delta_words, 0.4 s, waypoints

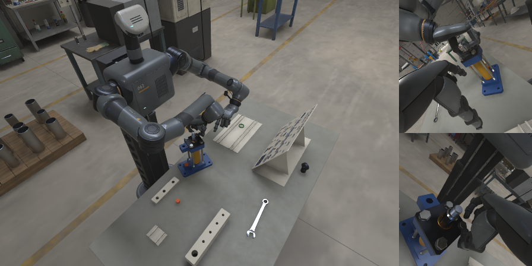R -62 845 849, -3 100 1, -80 -3 60, 11, tips 17 27 107, 26 66 109, 6 44 75, -13 40 66. L 82 862 912, -16 96 -22, 59 27 76, 70, tips 17 12 122, 29 -105 124, 6 -44 74, -13 -40 67. Base. Camera 1839, -4 70 71, 100 6 0

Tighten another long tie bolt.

R up 39 cw 1 close 1t500500500i501500500m500500500r500500500 L right 0 close 17t500490501i499516500m500500500r500500500 B500500500
